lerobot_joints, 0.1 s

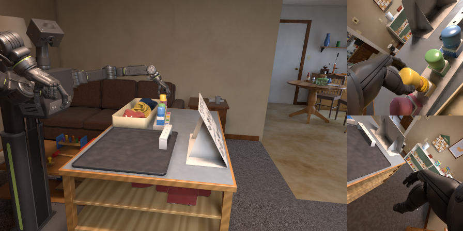R joints 30 126 -24 101 137 -60 -25, 384 -472 333, 0 0 -100, 96 29 0, 56, tips 13 5 105, 20 74 105, 5 74 105, -9 34 55, -18 33 50. L joints 99 68 -95 63 103 -60 -20, 589 507 181, 0 0 -100, -98 21 0, 42, tips 13 -12 105, 20 -67 105, 5 -67 105, -8 -36 47, -18 -35 42. Torso joints 669. Base. Camera 839 -1154 521, -10 96 -27, 99 11 4
{"right_j1.pos": 30.2, "right_j2.pos": 126.4, "right_j3.pos": -24.4, "right_j4.pos": 101.5, "right_j5.pos": 137.4, "right_j6.pos": -59.6, "right_j7.pos": -25.4, "right_grip.pos": 70, "right_thumb_x.pos": 12.9, "right_thumb_y.pos": 4.8, "right_thumb_z.pos": 104.7, "right_index_x.pos": 20.3, "right_index_y.pos": 73.5, "right_index_z.pos": 105.4, "right_middle_x.pos": 5.1, "right_middle_y.pos": 73.8, "right_middle_z.pos": 105.2, "right_ring_x.pos": -8.6, "right_ring_y.pos": 33.6, "right_ring_z.pos": 55.1, "right_little_x.pos": -17.9, "right_little_y.pos": 32.8, "right_little_z.pos": 49.8, "left_j1.pos": 99.0, "left_j2.pos": 68.2, "left_j3.pos": -94.6, "left_j4.pos": 63.1, "left_j5.pos": 103.3, "left_j6.pos": -59.8, "left_j7.pos": -20.3, "left_grip.pos": 52, "left_thumb_x.pos": 12.9, "left_thumb_y.pos": -12.5, "left_thumb_z.pos": 104.6, "left_index_x.pos": 19.7, "left_index_y.pos": -67.1, "left_index_z.pos": 105.3, "left_middle_x.pos": 5.3, "left_middle_y.pos": -67.0, "left_middle_z.pos": 105.3, "left_ring_x.pos": -8.1, "left_ring_y.pos": -35.8, "left_ring_z.pos": 46.8, "left_little_x.pos": -18.4, "left_little_y.pos": -35.4, "left_little_z.pos": 42.4, "t1.pos": 669.2, "forward.pos": 0.0, "left.pos": 0.0, "turn_left.pos": 0.0}

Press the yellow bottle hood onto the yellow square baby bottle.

{"right_j1.pos": 30.2, "right_j2.pos": 126.5, "right_j3.pos": -24.4, "right_j4.pos": 101.5, "right_j5.pos": 137.4, "right_j6.pos": -59.6, "right_j7.pos": -25.4, "right_grip.pos": 70, "right_thumb_x.pos": 13.0, "right_thumb_y.pos": 4.8, "right_thumb_z.pos": 104.7, "right_index_x.pos": 20.3, "right_index_y.pos": 73.5, "right_index_z.pos": 105.3, "right_middle_x.pos": 5.1, "right_middle_y.pos": 73.7, "right_middle_z.pos": 105.2, "right_ring_x.pos": -8.7, "right_ring_y.pos": 33.8, "right_ring_z.pos": 55.2, "right_little_x.pos": -17.5, "right_little_y.pos": 33.0, "right_little_z.pos": 49.7, "left_j1.pos": 98.7, "left_j2.pos": 68.4, "left_j3.pos": -94.6, "left_j4.pos": 63.4, "left_j5.pos": 103.2, "left_j6.pos": -59.4, "left_j7.pos": -20.3, "left_grip.pos": 33, "left_thumb_x.pos": 13.9, "left_thumb_y.pos": -32.5, "left_thumb_z.pos": 100.5, "left_index_x.pos": 18.7, "left_index_y.pos": -58.1, "left_index_z.pos": 104.2, "left_middle_x.pos": 5.3, "left_middle_y.pos": -56.4, "left_middle_z.pos": 102.8, "left_ring_x.pos": -8.3, "left_ring_y.pos": -35.2, "left_ring_z.pos": 46.8, "left_little_x.pos": -18.1, "left_little_y.pos": -35.4, "left_little_z.pos": 42.3, "t1.pos": 669.2, "forward.pos": 0.0, "left.pos": -0.1, "turn_left.pos": 0.0}
